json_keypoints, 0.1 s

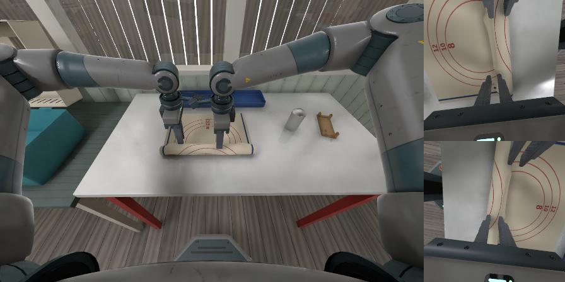R 500 -29 900, 0 0 -100, 100 1 0, 23. L 530 131 891, 0 0 -100, -100 -2 0, 18. Base. Head 0 49. Camera 134 1 1332, 66 0 -75, 0 -100 0
{"right": {"points": [499.9, -28.5, 1019.5, 478.4, -28.8, 899.6, 521.1, -28.5, 899.5]}, "left": {"points": [529.7, 130.2, 1010.6, 510.8, 130.3, 890.6, 548.4, 130.9, 890.6]}, "base": [0.0, 0.0, 0.000], "head": [0.000, 0.851]}

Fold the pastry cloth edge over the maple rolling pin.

{"right": {"points": [500.0, -29.1, 1011.7, 472.9, -29.4, 891.8, 526.6, -29.0, 891.7]}, "left": {"points": [528.8, 130.6, 1010.7, 509.7, 130.8, 890.7, 547.4, 131.1, 890.6]}}
